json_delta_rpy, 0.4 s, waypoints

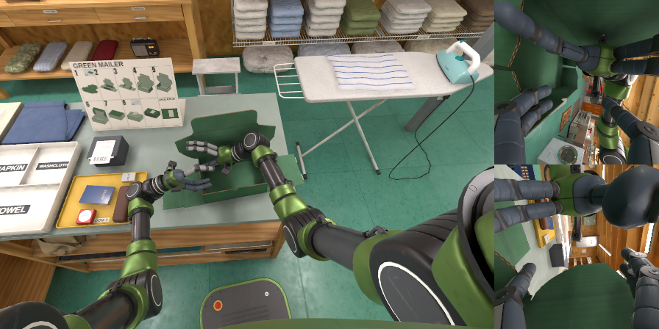R 598 81 148, 13 99 3, -2 -3 100, 123, tips 0 -69 146, 12 71 147, -12 71 147. L 521 40 129, 10 -95 -29, 3 -29 96, 71, tips 0 45 145, 12 -44 147, -12 -42 147. Base. Camera 95 -14 850, 52 -11 -85, -20 -98 0

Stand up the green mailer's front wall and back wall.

{"right": {"position": {"x": -0.8, "y": -0.8, "z": -7.3}, "rotation": {"roll": -0.4, "pitch": 0.8, "yaw": 0.1}, "grip": 1.00, "thumb": {"thumb_x": 0.0, "thumb_y": -13.7, "thumb_z": -5.6}, "index": {"index_x": 0.0, "index_y": 0.1, "index_z": -0.3}, "middle": {"middle_x": 0.0, "middle_y": 0.0, "middle_z": -0.3}}, "left": {"position": {"x": 41.0, "y": -1.7, "z": -15.6}, "rotation": {"roll": -0.6, "pitch": -0.5, "yaw": -0.2}, "grip": 0.70, "thumb": {"thumb_x": 0.0, "thumb_y": 0.2, "thumb_z": 0.0}, "index": {"index_x": 0.0, "index_y": -12.8, "index_z": -1.6}, "middle": {"middle_x": 0.0, "middle_y": -20.0, "middle_z": -4.1}}, "base": {"forward": 0.1, "left": 0.0, "turn_left": 0.0}}
